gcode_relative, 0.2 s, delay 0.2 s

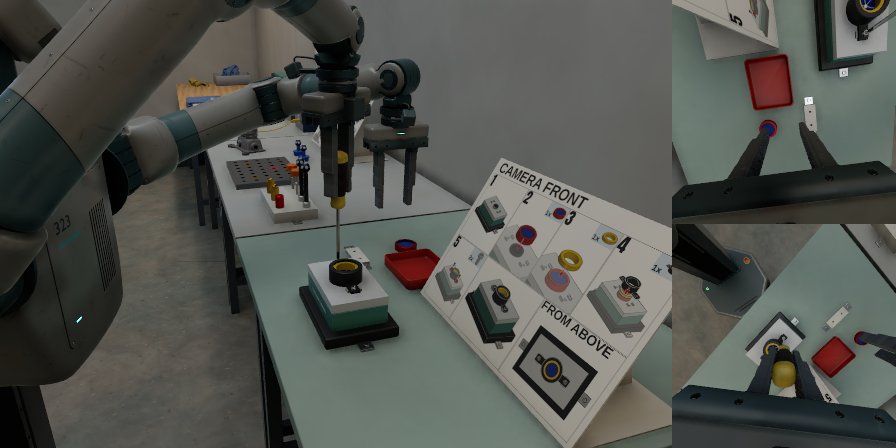R 485 201 233, 0 0 -100, 64 76 0, 29. L 614 395 138, 0 0 -100, -96 -26 0, 56. Base. Camera 449 -659 511, 3 93 -37, 100 -4 -1

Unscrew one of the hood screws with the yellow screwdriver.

T1 G91 G1 X0.0 Y0.1 Z-5.3 A-0.1 B0.0 C3.5 S19.5
